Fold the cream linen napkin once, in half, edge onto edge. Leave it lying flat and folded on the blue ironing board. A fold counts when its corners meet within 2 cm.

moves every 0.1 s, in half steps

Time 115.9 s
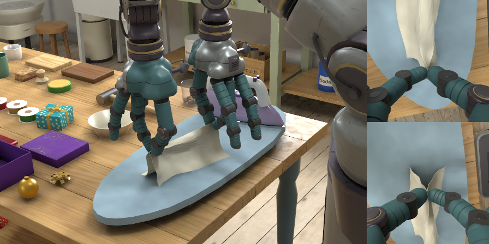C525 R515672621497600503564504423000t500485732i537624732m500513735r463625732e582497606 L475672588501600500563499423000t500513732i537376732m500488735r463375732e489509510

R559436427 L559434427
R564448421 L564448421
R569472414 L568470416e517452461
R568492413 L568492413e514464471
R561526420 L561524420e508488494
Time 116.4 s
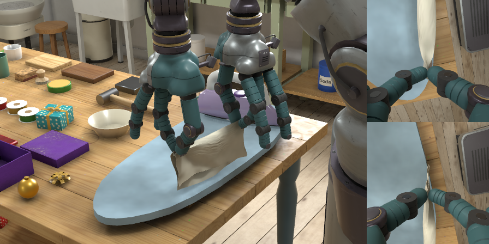C525 R531664601497600503563504423000t500485732i537624732m500513735r463625732e591481595 L491664568501600500563499423000t500513732i537376732m500488735r463375732e496491498

R550550435 L550550435e503510518
R533566457 L533564460e494530533
R515562480 L514562478e490538539
R504544492 L505544494e489536530
R502526496e464524501 L500526497e491528521
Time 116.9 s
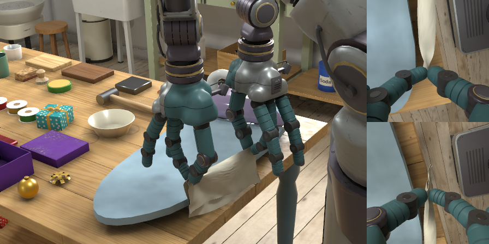C525 R536678594498600502563502423000t500485732i537624732m500513735r463625732e577486593 L497678561502600498563497423000t500513732i537376732m500488735r463375732e497494504

R503510498e478512501 L502508499e494516512
R502500496e488508501 Le495508506
Re496506505 L502498496
hold
hold
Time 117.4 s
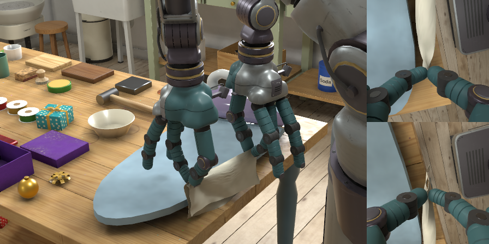C525 R537679594498600502564502423000t500485732i537624732m500513735r463625732e575486592 L497679561502600498563497423000t500513732i537376732m500488735r463375732e497496505

hold
hold
hold
R502498499
hold
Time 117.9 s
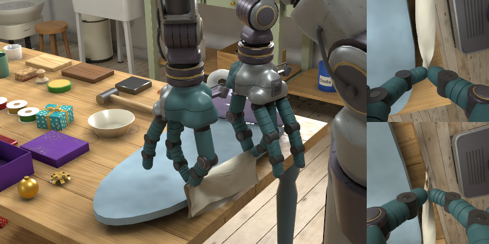C525 R537679594498600502564502423000t500485732i537624732m500513735r463625732e575486592 L497679561502600498563497423000t500513732i537376732m500488735r463375732e497496505

hold
hold
hold
hold
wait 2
R493498507 L493496507
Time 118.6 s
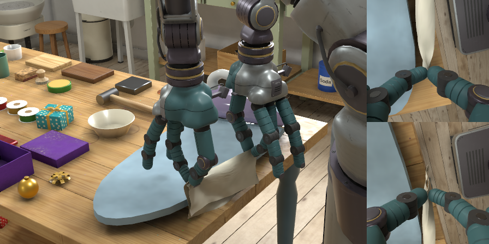C525 R537679594498600502564502423000t500485732i537624732m500513735r463625732e575487592 L497679561502600498563497423000t500513732i537376732m500488735r463375732e497496505

R481498521 L481498521497498500500
R461500545499500498500 L462500546
R446504565498502497500 L445504568496500498500
R433510582496502498500 L433508582
R427514588496500498500 L429514587498500497500
